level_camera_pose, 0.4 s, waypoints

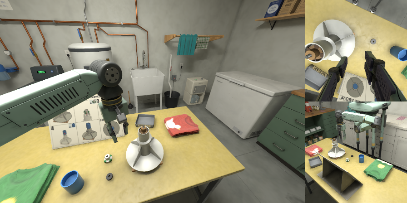R -135 326 291, 0 100 0, -81 -1 -59, 38. Base. Camera 1365, 0 52 86, 100 0 0
R466581323500600500419499441038 B500500500

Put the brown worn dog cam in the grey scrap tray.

R477576331500600500419500442038
